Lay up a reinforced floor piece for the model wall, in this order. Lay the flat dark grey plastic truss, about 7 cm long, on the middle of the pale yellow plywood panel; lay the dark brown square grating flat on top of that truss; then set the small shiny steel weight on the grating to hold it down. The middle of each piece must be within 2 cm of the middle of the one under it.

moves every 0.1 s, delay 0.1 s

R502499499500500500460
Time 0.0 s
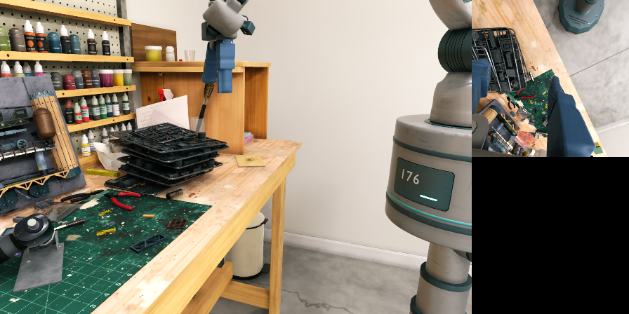C515 R497517442500600500541500409090e582409447

R499502495500500500460
R496508489500500500460
R490515481498498503462
R486522473496496506500
R483526467493494509500
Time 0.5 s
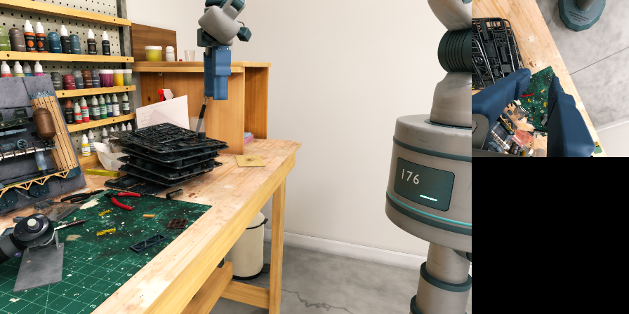C515 R493523435497600497543499410033e578412445

R481529463491493511500
R480530462489492513500
R479529463489491514500
R480527464489491514500
R481527464488491514500
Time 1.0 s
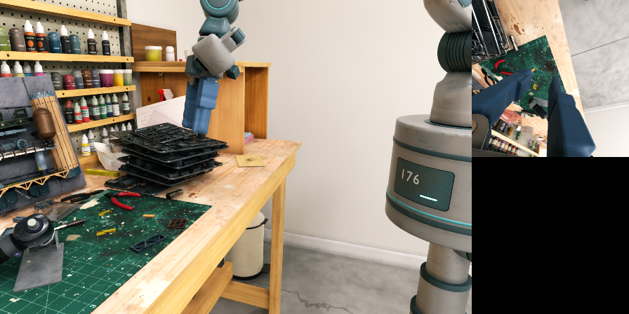C515 R483539417479596479556494418033e571418441

R481526464488491514500
R481526465488491514500
R481527465489492514500
R480529465489492514500
R480531464489492514500
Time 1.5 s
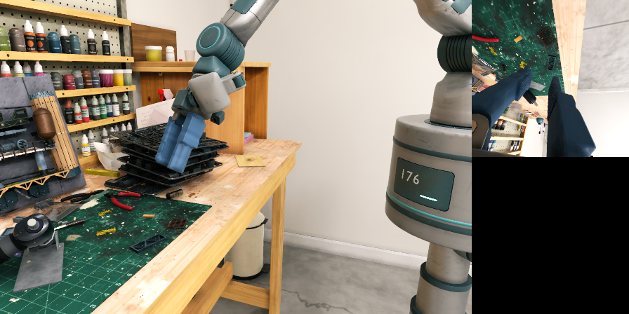C515 R473553398465583457570493429033e561430437

R480533465490492513500
R485534471492494510500
R489532479495497506500
R494526489497499503500
R498520495
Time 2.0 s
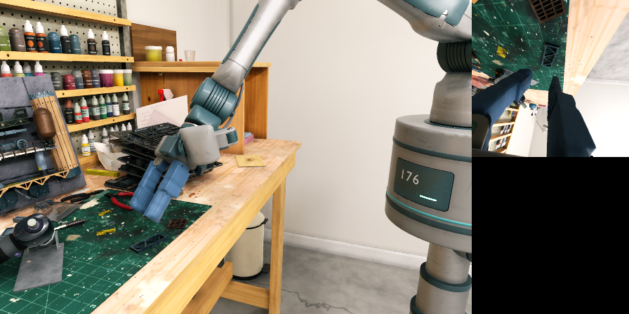C515 R466569386459573445576494436033e552446434

R501512499
R502504500500500501500
R501499500
hold
hold
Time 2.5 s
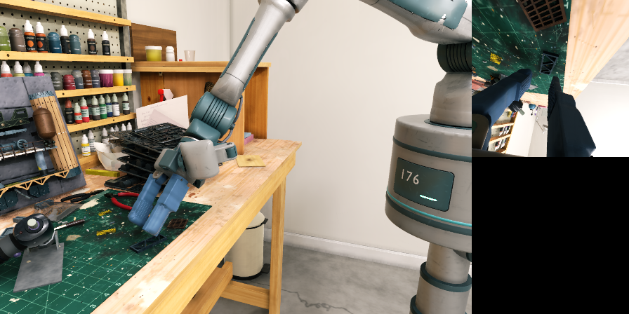C515 R465574385458572445576495436033e549451433

hold
hold
R503497499
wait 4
R502501500
R502502499
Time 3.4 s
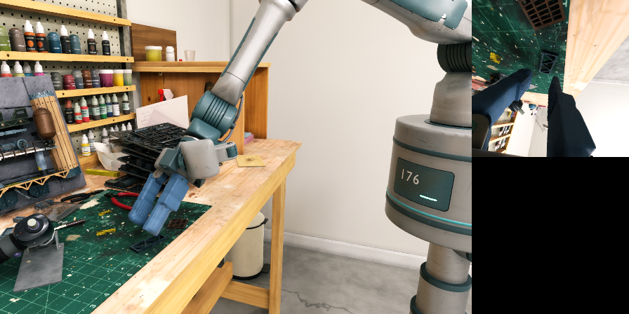C515 R465573385458572445576495436033e549451433

R502503499
R502503499
R502504499
R502504499
R502503499500501500500
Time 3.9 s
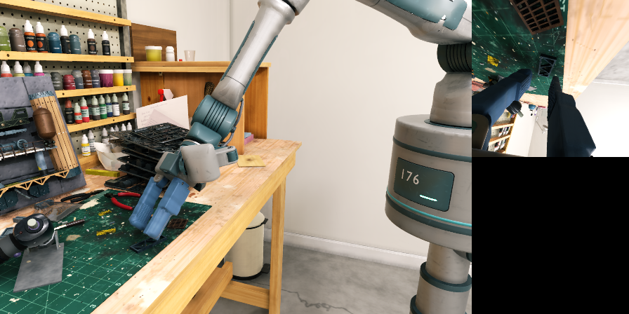C515 R466575385458572445576495436033e549452432

R502503499
R502503499
R502504500
R502504500
R502504500
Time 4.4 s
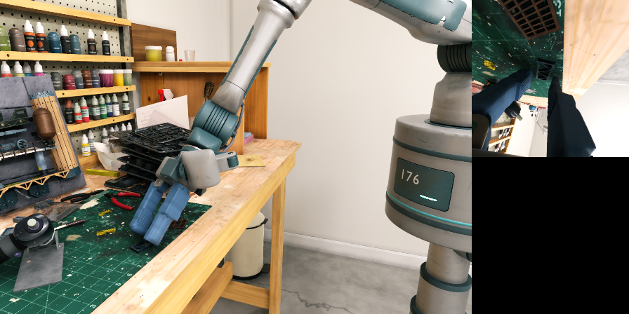C515 R466578385458572445576495435033e548454432

R501503500
R501503500
R502499500
hold
hold
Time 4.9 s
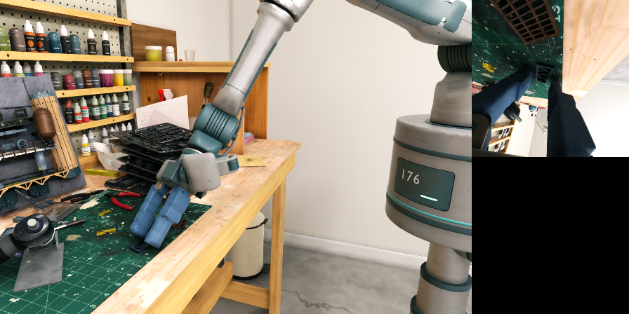C515 R466579385458572445576495435033e548455432

hold
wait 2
R501499500497500497491
R501499500494500494500
R501500501493499492500
R501500501493500492500
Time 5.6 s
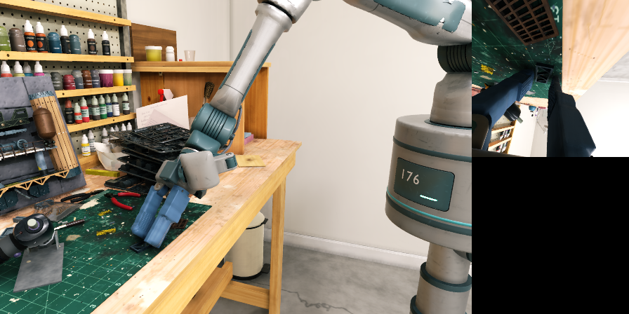C515 R466579385462571441575487436024e547457434

R501500501496500495500
R502501500
hold
R502502500500500500494
hold
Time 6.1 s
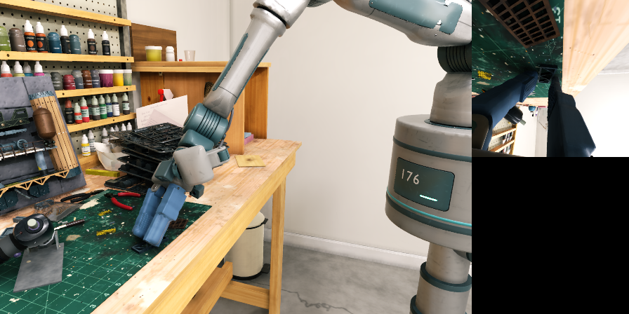C515 R466579385466570438575480437024e546458435

hold
hold
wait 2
R502501499
R502499499
R502496499500500500500
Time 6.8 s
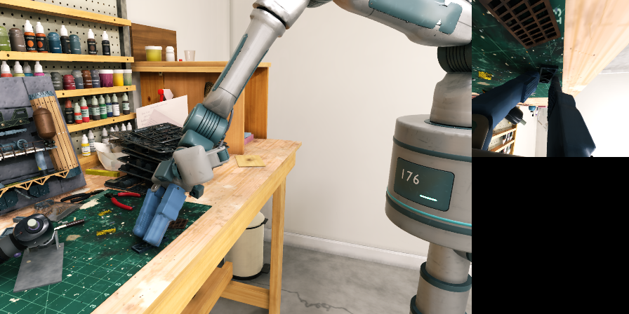C515 R466579385466570437575479437021e546458435

R502490499
R502487499
R501483499
R502499500
hold
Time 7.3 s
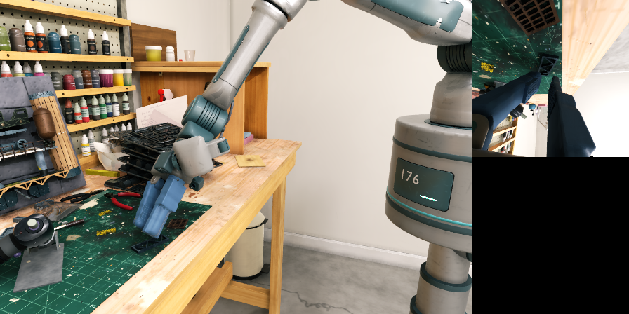C515 R466574385466570437575480437018e547455435

hold
hold
hold
R502497500501504505514
R503498501502508509500
